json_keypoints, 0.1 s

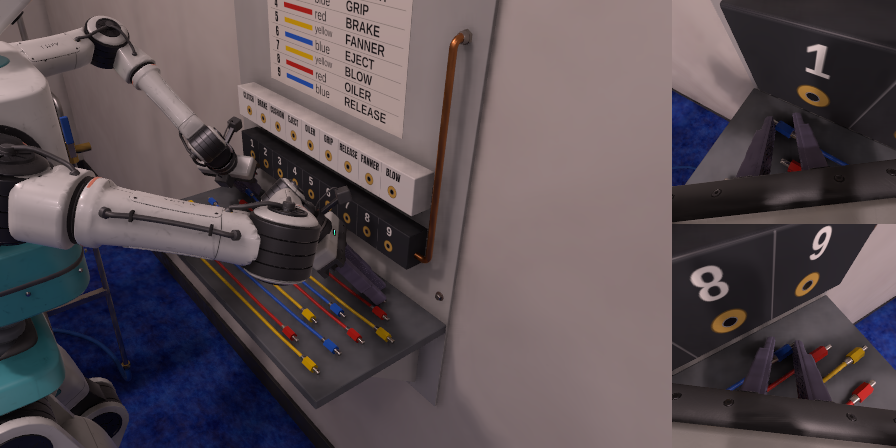R 582 -286 18, 51 -43 -74, -64 -76 0, 27. L 591 215 19, 55 38 -74, 57 -82 0, 27. Camera 7 -901 687, 52 67 -53, 80 -61 1
{"right": {"points": [520.5, -234.2, 107.0, 597.1, -267.9, 17.8, 566.8, -303.9, 17.8]}, "left": {"points": [525.4, 168.8, 108.3, 604.9, 195.5, 19.3, 577.8, 234.2, 19.2]}}

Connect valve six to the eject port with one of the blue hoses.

{"right": {"points": [515.0, -230.8, 120.7, 590.5, -265.5, 31.4, 562.4, -299.0, 31.4]}, "left": {"points": [520.3, 170.9, 121.1, 598.7, 199.0, 31.9, 573.6, 234.8, 31.9]}}
